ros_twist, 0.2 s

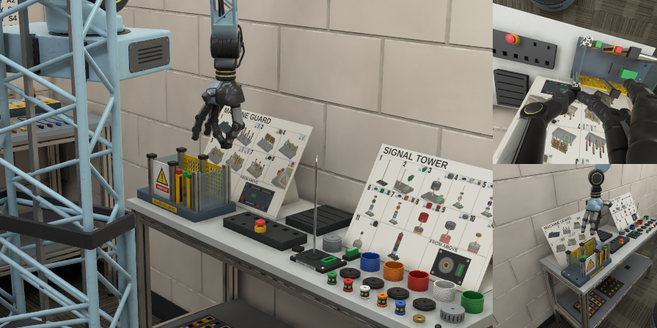R 783 103 237, 1 1 -100, 19 98 1, 1, tips 0 -11 176, 30 94 176, 0 13 179, -30 100 174. Camera -1179 -1018 802, 85 45 -28, 47 -88 0

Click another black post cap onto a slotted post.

twist: {linear: {x: 0.045, y: 0.017, z: 0.006}, angular: {x: 0.02, y: 0.01, z: -0.58}}
gripper: {position: 0.000}
thumb: {thumb_x: 0.000, thumb_y: 0.000, thumb_z: 0.000}
index: {index_x: 0.000, index_y: 0.000, index_z: 0.000}
middle: {middle_x: 0.000, middle_y: 0.000, middle_z: 0.000}
ring: {ring_x: 0.000, ring_y: -0.008, ring_z: 0.002}
